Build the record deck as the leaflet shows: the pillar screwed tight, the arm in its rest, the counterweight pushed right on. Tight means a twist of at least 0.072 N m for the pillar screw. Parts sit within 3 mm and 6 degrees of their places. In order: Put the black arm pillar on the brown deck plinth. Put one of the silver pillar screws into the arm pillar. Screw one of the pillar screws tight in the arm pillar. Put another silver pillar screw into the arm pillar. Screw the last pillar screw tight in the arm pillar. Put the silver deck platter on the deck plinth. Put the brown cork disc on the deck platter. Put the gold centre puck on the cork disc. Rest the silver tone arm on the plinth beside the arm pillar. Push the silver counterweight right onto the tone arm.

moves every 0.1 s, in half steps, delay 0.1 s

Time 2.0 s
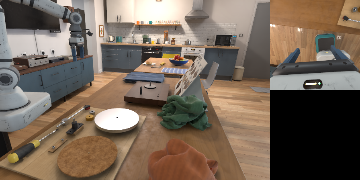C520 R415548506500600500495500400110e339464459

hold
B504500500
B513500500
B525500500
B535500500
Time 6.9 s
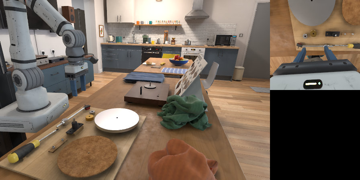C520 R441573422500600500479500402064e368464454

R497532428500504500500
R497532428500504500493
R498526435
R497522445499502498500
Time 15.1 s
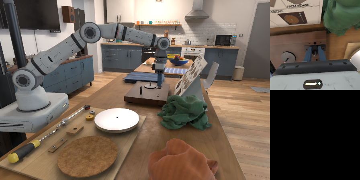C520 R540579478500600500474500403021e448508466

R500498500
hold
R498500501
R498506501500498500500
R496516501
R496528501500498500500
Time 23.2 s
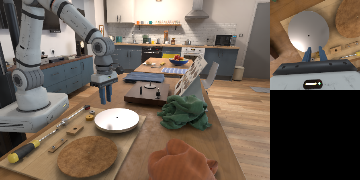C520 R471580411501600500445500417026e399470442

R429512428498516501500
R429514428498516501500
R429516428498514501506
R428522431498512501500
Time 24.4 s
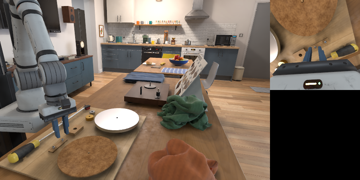C520 R436598379500600500432500426022e393472426

hold
hold
hold
R500504500
R500508500500500500503
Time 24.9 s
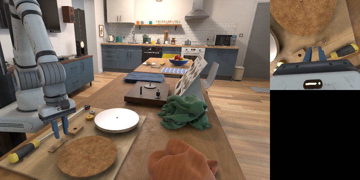C520 R436598379500600500432500426022e392472426

R498516501
R500520503
R500520503500500500495
R500518500
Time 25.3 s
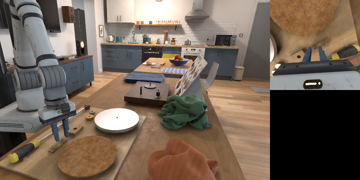C520 R436602379500600500432500426025e394473424

R500512500
R500508500
R500504500
hold
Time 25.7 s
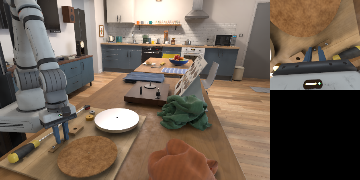C520 R436604379500600500432500426020e395474423

hold
hold
R498500501500500500503
R500500503500500500480
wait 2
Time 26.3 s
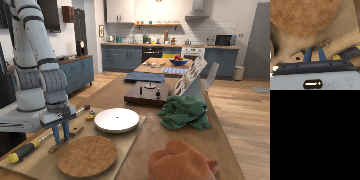C520 R436604379500600500432500426018e395474423

hold
hold
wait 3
R498480501
R501458502
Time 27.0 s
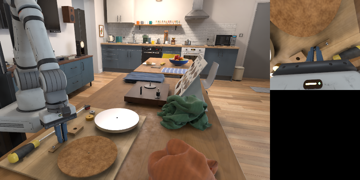C520 R436604379500600500432500426008e395474423

R509436509500504500500
R523426518500508500500
R542428534500512500500
R558438547500512500500
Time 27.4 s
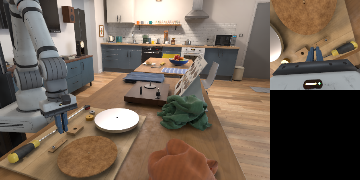C520 R438593381500600500430500428008e390470430

R568456557501514502500
R573470563501516502500
R572482569502518499500
R571486572502518499500
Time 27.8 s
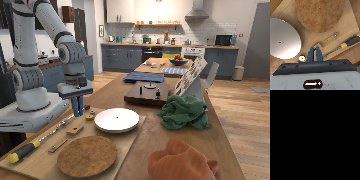C520 R451583392499600499423499436008e391469437

R568488574502518499500
R567490575502518499500
R565492576502518499500
R563492578500518500500
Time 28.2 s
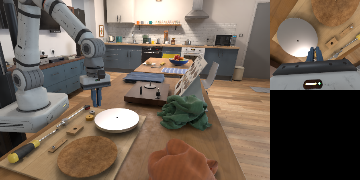C520 R466580408500600500415499447008e396469441

R563490578500518500500
R562492579502518499500
R563494578502518499500
R563494578502518499500
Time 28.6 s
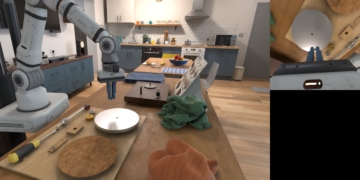C520 R479578424499600499409499458008e402471445

R564494579502516499500
R563494578500516497500
R563494580500518500500
R563496580500518500500
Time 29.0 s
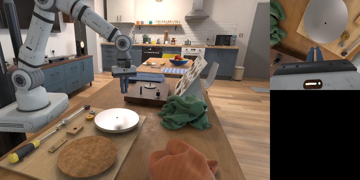C520 R494577442500600500404500471008e413475451

R563498578502516499500
R567498575502516499500
R568496574502518499500
R570498573500518500500
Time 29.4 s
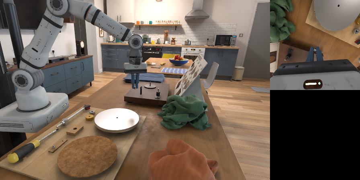C520 R505576457500600500402500482008e420480456

R571498572500518500500
R575498569500518497500
R577498566500520497500
R579500562502518499500
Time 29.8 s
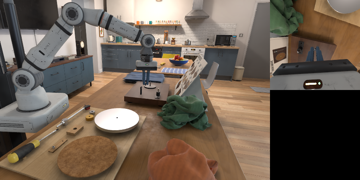C520 R522576473500600500400500497008e435492464

R583510556500512500500
R578524550500506500500
R555542532
R529554516
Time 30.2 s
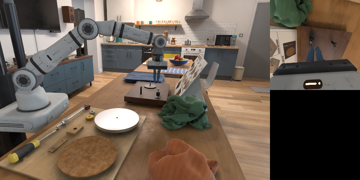C520 R537578484499600499400499505008e446506469

R511548505
R503536500
R499518498
R499506498
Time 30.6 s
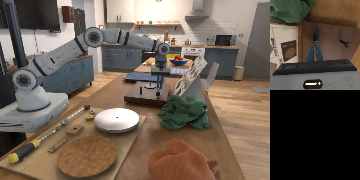C520 R541587486500600500400500505008e451513470

R500498500
hold
hold
R500502500
R498506501
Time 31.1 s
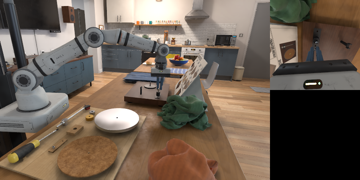C520 R541588486500600500400500505008e451513470

R498512501
R497514500
R497514500
R499512498
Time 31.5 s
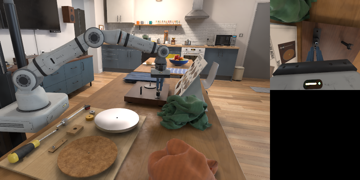C520 R541590486500600500400500505008e451513470

R500510500
hold
R500502500
hold
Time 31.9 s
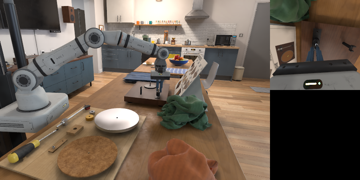C520 R541593486500600500400500505008e451514470

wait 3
R498500501
R498502501
hold
R497502500
hold
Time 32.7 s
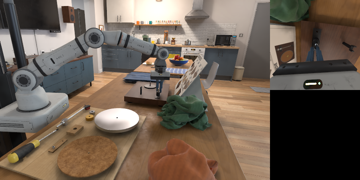C520 R540593486500600500400500505008e451514470

hold
R500502500
hold
R500502500
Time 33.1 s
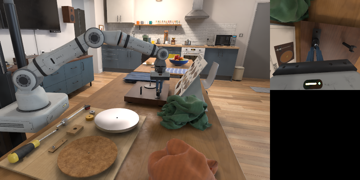C520 R540593486500600500400500505008e451514470

hold
R500502500
hold
R500502500
hold
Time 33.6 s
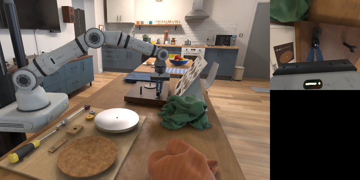C520 R540594486500600500400500505008e451514470

R498502501
R498502501
R500502500
R499502498
R499502498
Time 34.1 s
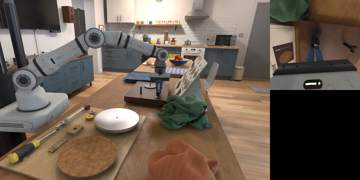C520 R540594486500600500400500505008e451514470

R500502500
hold
R500502500
hold
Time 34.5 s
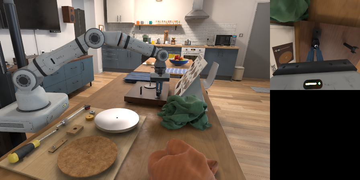C520 R540595486500600500400500505008e451514470

R498502501
hold
hold
hold
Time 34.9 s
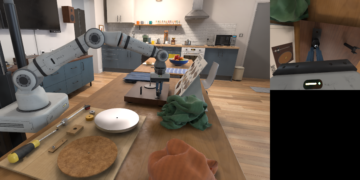C520 R540596486500600500400500505008e451514470

hold
hold
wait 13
R500498500500502500506
R500500500500516500500
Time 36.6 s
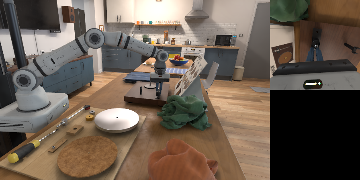C520 R540596486500600500400500505008e451514470

R500500500500530500500
R500500500500538500500
R500500500500538500500
R500500500502538499500
